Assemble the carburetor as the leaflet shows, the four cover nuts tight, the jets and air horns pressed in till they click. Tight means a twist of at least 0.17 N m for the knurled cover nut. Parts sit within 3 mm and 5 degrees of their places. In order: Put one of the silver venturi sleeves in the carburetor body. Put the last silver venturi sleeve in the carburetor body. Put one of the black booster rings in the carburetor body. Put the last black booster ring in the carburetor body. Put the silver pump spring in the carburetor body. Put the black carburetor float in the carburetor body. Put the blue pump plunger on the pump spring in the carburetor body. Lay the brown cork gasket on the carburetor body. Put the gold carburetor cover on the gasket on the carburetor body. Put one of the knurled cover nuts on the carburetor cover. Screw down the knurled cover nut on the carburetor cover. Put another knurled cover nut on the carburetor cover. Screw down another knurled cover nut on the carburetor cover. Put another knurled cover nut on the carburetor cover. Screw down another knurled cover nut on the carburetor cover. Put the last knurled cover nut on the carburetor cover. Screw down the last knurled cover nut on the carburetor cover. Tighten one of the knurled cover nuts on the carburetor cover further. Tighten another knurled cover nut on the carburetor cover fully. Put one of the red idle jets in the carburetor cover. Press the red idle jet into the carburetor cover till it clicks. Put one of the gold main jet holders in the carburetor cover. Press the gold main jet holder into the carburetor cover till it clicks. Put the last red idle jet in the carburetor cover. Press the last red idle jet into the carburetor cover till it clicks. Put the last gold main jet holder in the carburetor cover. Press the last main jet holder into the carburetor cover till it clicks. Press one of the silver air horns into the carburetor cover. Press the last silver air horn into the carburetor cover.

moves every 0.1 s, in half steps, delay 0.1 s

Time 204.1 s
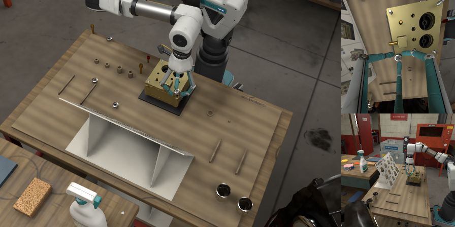C556 R525781462498600498590502544032t500477699i521509699m482514699e456723520

R502498500500494500500i500501500
R504498500500464500500
R506498498500436500500t500501501i498500501m501499501e499518492
R506498500500440502500t500507500i493497500m506496500
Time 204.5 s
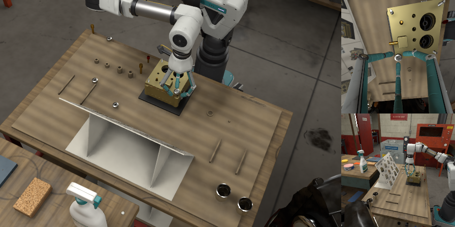C556 R525781462499600498585502552033t500477699i520511699m480512699e456725519

R504498500500460502500t500511500i490495500m510494500
Rt500504499i494497498m506496498
R504498500500494500500t500514495i481489493m518490493
Rt500526489i467481484m531482484
